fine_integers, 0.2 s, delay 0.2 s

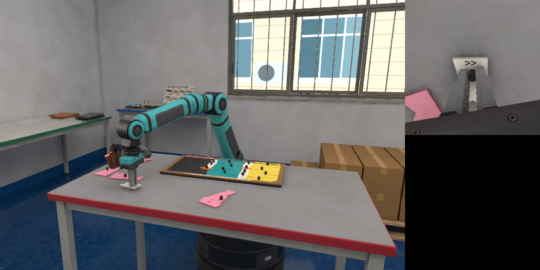R 835 -295 26, 0 0 -100, 100 0 0, 10. Base. Camera 1852 340 477, -93 -31 -21, -31 95 0
83457,-29475,2585,-22235,-22135,46,1049,0,0,0

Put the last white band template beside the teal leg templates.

79772,-25989,6147,-24489,-19599,31,39,1,-1,1
